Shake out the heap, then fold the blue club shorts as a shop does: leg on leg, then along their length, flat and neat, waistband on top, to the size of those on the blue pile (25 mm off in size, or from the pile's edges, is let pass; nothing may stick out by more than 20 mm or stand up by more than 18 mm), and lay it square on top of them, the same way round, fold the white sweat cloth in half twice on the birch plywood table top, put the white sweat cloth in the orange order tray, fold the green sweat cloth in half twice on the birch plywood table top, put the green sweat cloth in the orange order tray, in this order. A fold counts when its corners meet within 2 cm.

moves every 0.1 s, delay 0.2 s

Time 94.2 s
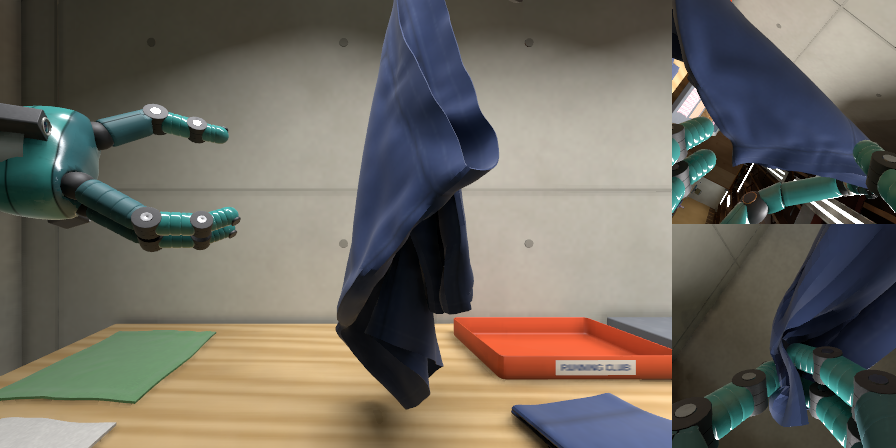C500 R529419331405526517503561421000t500492646i512509648m488507648e603457271 L472492310587500550475413543090t500554645i512447647m488447647e365495233 E500500

hold
hold
hold
hold
hold
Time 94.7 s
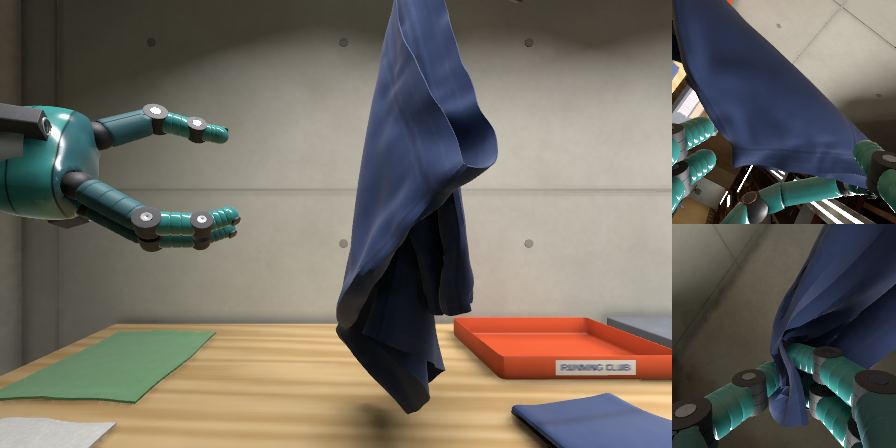C500 R529419331405526517503561421000t500492646i512509648m488507648e603457271 L472492310587500550475413543090t500554645i512447647m488447647e365495233 E500500

hold
hold
hold
hold
hold
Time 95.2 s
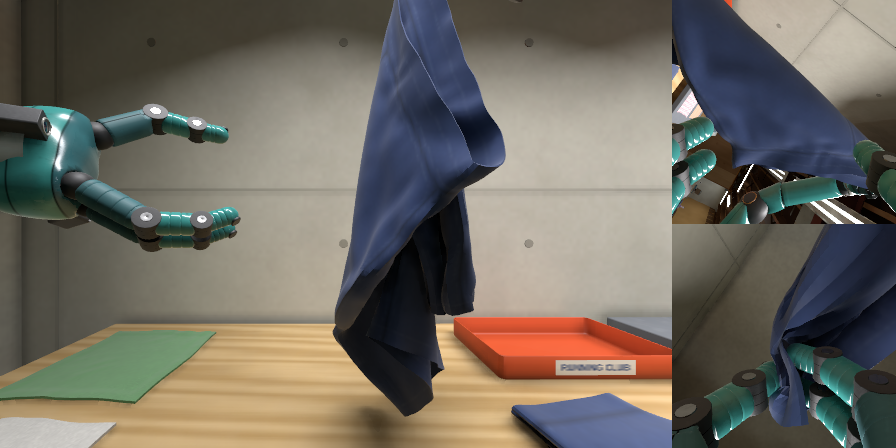C500 R529419331405526517503561421000t500492646i512509648m488507648e603457271 L472492310587500550475413543090t500554645i512447647m488447647e365495233 E500500

hold
hold
hold
hold
hold
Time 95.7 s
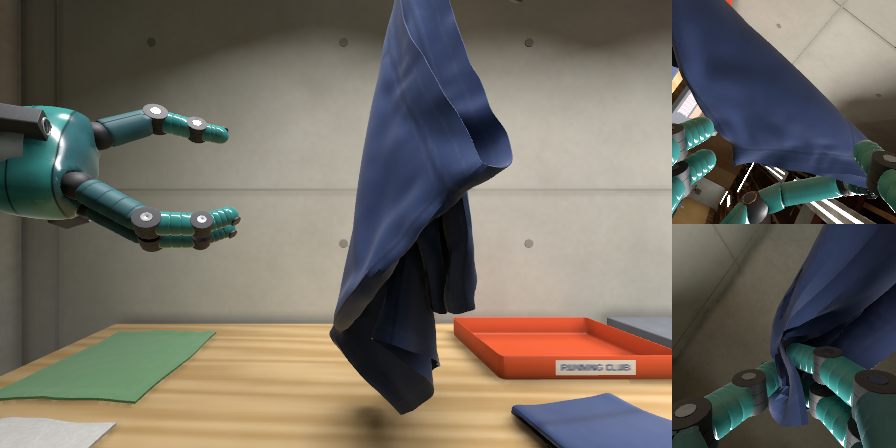C500 R529419331405526517503561421000t500492646i512509648m488507648e603457271 L472492310587500550475413543090t500554645i512447647m488447647e365495233 E500500

hold
hold
hold
hold
hold
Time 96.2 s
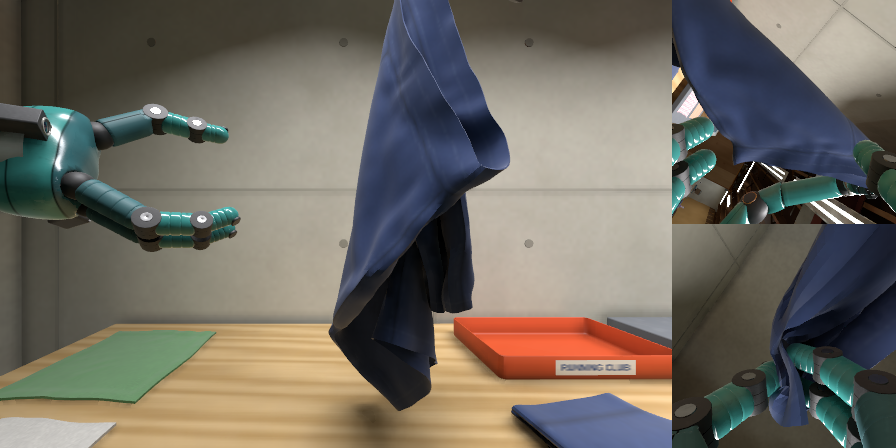C500 R529419331405526517503561421000t500492646i512509648m488507648e603457271 L472492310587500550475413543090t500554645i512447647m488447647e365495233 E500500

hold
hold
hold
hold
hold
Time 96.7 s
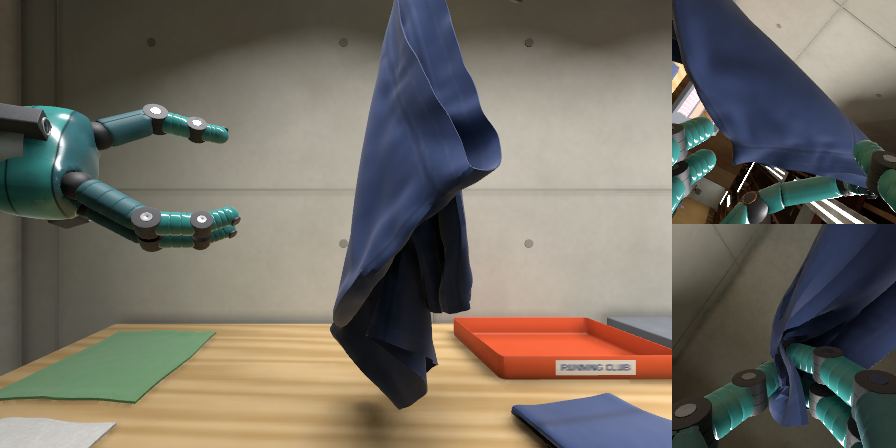C500 R529419331405526517503561421000t500492646i512509648m488507648e603457271 L472492310587500550475413543090t500554645i512447647m488447647e365495233 E500500

hold
hold
hold
hold
hold
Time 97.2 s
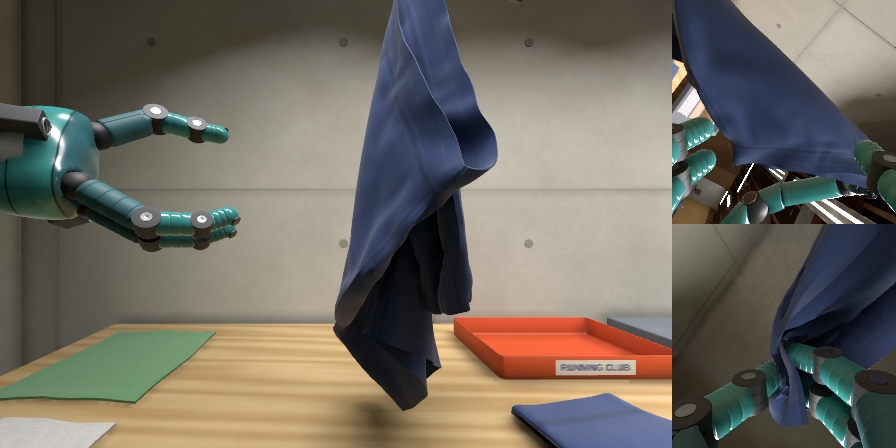C500 R529419331405526517503561421000t500492646i512509648m488507648e603457271 L472492310587500550475413543090t500554645i512447647m488447647e365495233 E500500

hold
hold
hold
hold
hold
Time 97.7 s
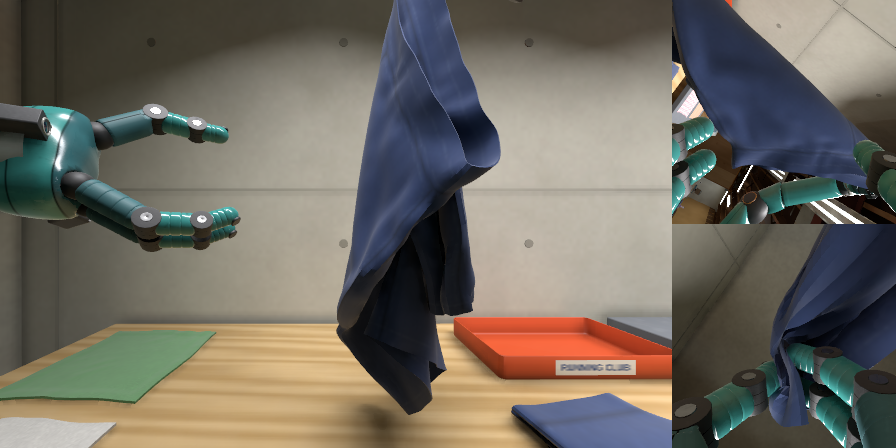C500 R529419331405526517503561421000t500492646i512509648m488507648e603457271 L472492310587500550475413543090t500554645i512447647m488447647e365495233 E500500

hold
hold
hold
hold
hold
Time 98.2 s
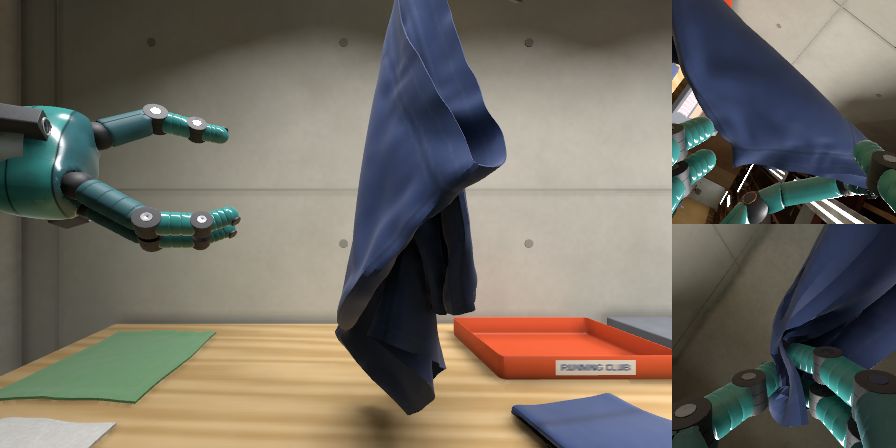C500 R529419331405526517503561421000t500492646i512509648m488507648e603457271 L472492310587500550475413543090t500554645i512447647m488447647e365495233 E500500

hold
hold
hold
hold
hold
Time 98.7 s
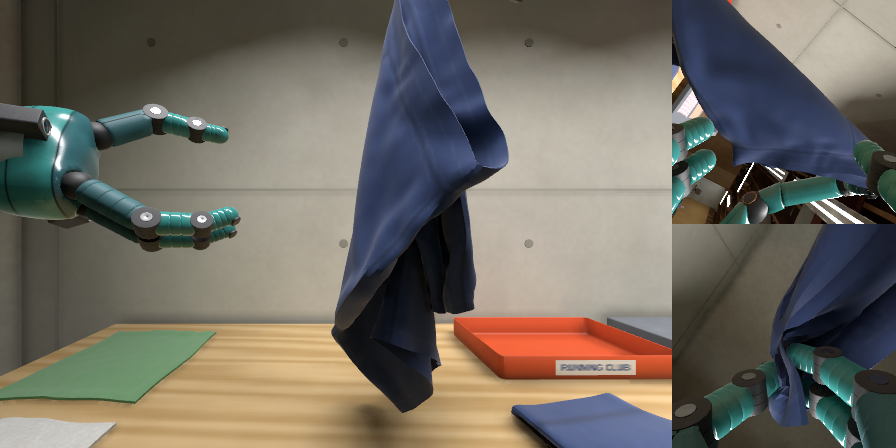C500 R529419331405526517503561421000t500492646i512509648m488507648e603457271 L472492310587500550475413543090t500554645i512447647m488447647e365495233 E500500

hold
hold
hold
R499499500500502500500 L500500500499500499500t500502500i500498500m500498500
R499499501500504500500 L500501500498500497500t500505500i500495500m500495500
R499499502501506500500 L500501500497499496500m500495500
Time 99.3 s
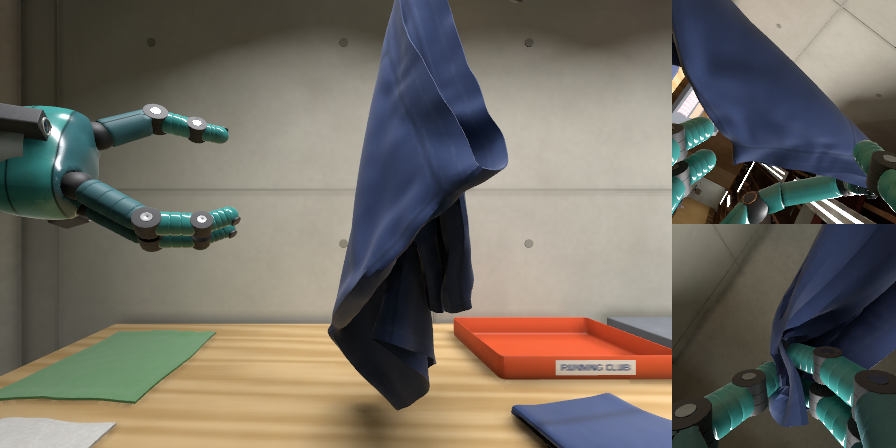C500 R528419331405526518502561421000t500492646i512509648m488507648e603457270 L472492310587500550475414543090t500554645i512447647m488447647e365495233 E500500

R499499503501507500500 L500501500495498495500
R498499504500508500500 L500501499495498494500
R498499504500509500500 L499501500495498494500
R498498504500510500500 L499501500494498494500
R498498504500510501500 L500500500494498493500
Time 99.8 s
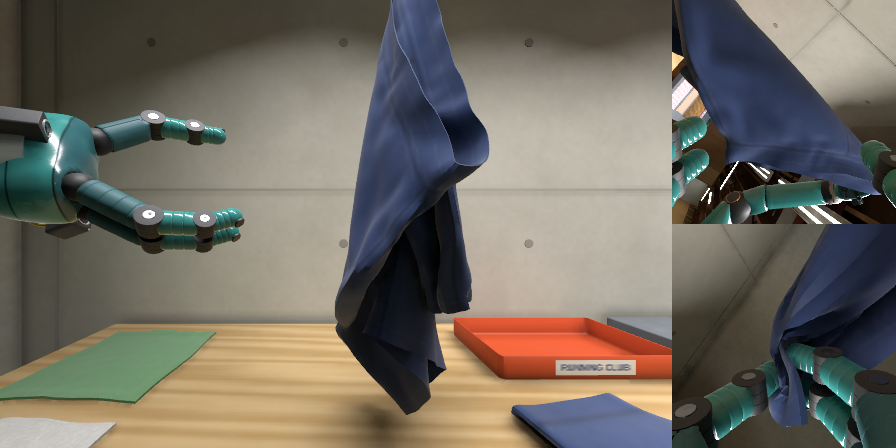C500 R528419333409527531491562422000t500492646i512509648m488507648e607456268 L472492310585496552466420549099t500559645i512443647m488442647e365499232 E500500

R498499504500510501500 L501501500495498493500
R498499504500510500500 L500501500495498494500
R497498504500509500500 L499501499494498494500
R497499504501509500500 L499501499494498493500
R497499505501510500500 L500501500495498493500
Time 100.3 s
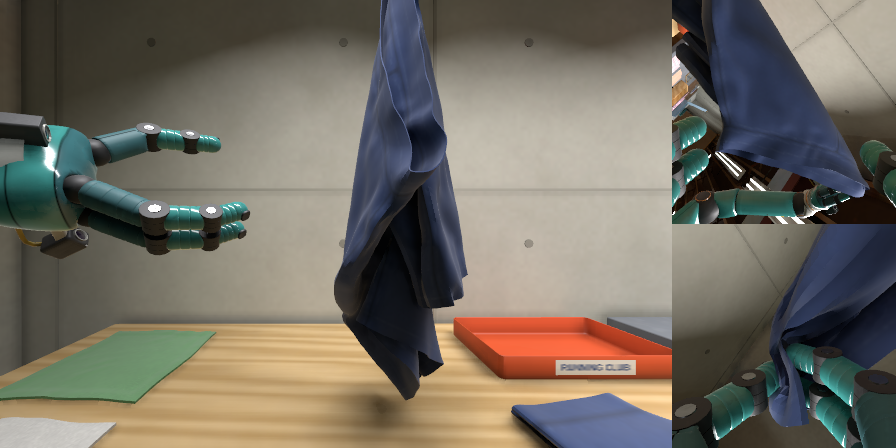C500 R527419336416526548477562425000t500492646i512509648m488506648e610454264 L472493311582491556454431556099t500559645i512442647m488442647e365502231 E500500

R498499505500510500500 L500501500495498494500
R498498504500510500500 L500500499494498494500
R497498504500510500500 L500501499494498493500
R497499504500509500500 L500501500495498493500
R497499504500509500500 L499501500495498494500
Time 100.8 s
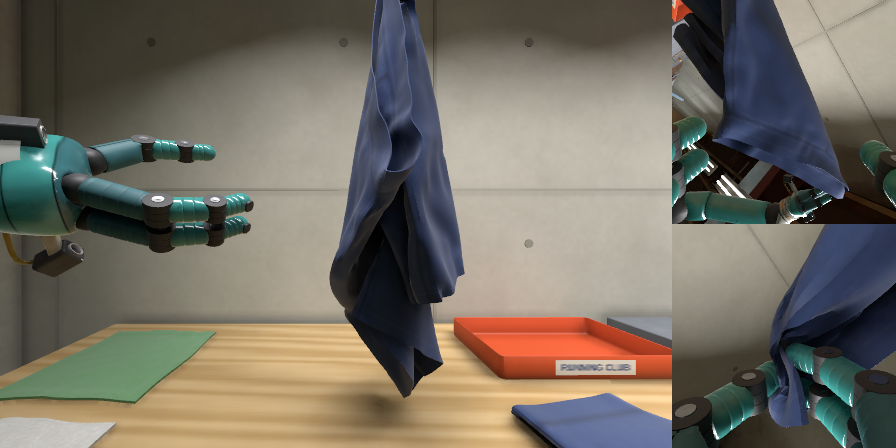C500 R525418339426526562463562431000t500492646i512509648m488506648e610450262 L472493310579487560444444561099t500559645i512442647m488442647e366506231 E500500

R497499504500510500500 L500501500494498494500
R498498505501510500500 L500501500494498493500
R498499505501510500500 L500501499495498493500
R497499505500510500500 L500501500495498494500
R497499504500509500500 L500500500494498494500
